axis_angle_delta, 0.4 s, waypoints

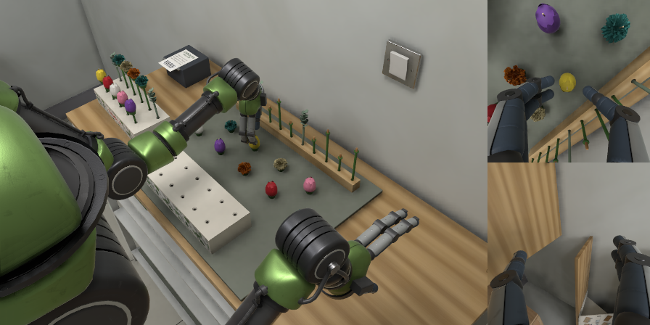R 521 -258 234, 88 -6 -47, 47 5 88, 126, tips 0 -75 146, 12 74 147, -12 74 147. L 661 290 74, 0 0 -100, 82 58 0, 43, tips 0 30 145, 12 -30 147, -12 -30 146. Base. Camera 103 -487 909, 39 59 -70, 78 -62 -8

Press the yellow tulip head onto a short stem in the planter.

right position: 0.0 0.0 0.0; index: 0.0 0.0 0.0; middle: 0.0 0.0 0.0
left position: 0.0 0.0 -2.9; rotation: -0.12 -0.95 0.29 0.1; gripper: 3.5; thumb: 0.0 -0.4 0.0; index: 0.0 0.5 0.0; middle: 0.0 0.4 0.0
base: 0.0 0.0 0.0
